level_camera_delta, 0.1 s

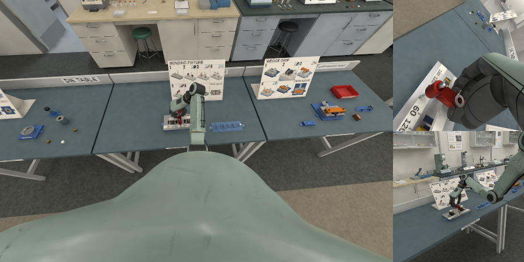R -119 730 546, -1 99 16, -100 0 -7, 23, tips 19 34 149, 31 75 150, 8 76 150, -14 51 67. Camera 834, 0 87 50, 100 0 0

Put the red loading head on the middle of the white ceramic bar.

R500487500500500500507t500495500i500505500m500505500r500500501
